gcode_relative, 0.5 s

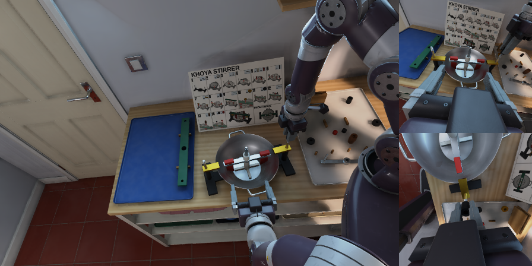R 276 -375 195, 0 0 -100, 44 -90 0, 20. L 381 -131 228, 29 -87 -40, -95 -32 0, 94. Base. Camera 338 150 937, 29 -52 -80, -95 -27 -18

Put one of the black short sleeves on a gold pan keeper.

T1 G91 G1 X0.2 Y0.5 Z-7.6 A0.0 B0.0 C0.0 S0.4
